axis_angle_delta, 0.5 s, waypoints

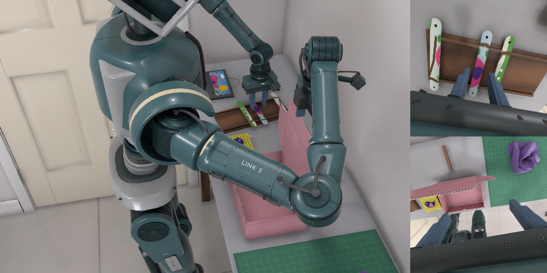R 362 -207 386, 0 0 -100, 0 -100 0, 110. L 414 289 47, 0 0 -100, -100 -8 0, 33. Base. Camera -36 -935 1141, 15 71 -69, 97 -23 -3

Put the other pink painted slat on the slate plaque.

right position: 0.0 0.0 0.0
left position: 0.1 -0.1 -2.3; rotation: 0.30 -0.24 0.92 0.4
base: -0.1 0.0 0.0
